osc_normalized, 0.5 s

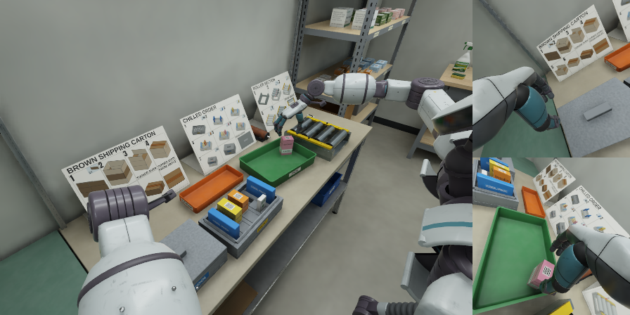R 735 -452 999, 0 0 -100, 69 73 0, 80, tips 21 8 153, 30 108 155, 6 108 155. L 709 498 1126, 0 0 -100, -100 5 0, 48, tips 21 -24 153, 30 -92 155, 6 -92 155. Base. Camera 271 635 1671, 48 -65 -59, -80 -60 1

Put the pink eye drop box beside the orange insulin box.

[0.010, -0.035, -0.008, 0.004, 0.001, 0.013, -0.34, 0.000, 0.000, 0.000, 0.000, 0.000, 0.000, 0.000, 0.000, 0.000, 0.000, 0.000, 0.000, 0.000, 0.000, 0.000, 0.19, 0.000, 0.000, 0.000, 0.000, 0.000, 0.000, 0.000, 0.000, 0.000, 0.000, 0.000, 0.000]
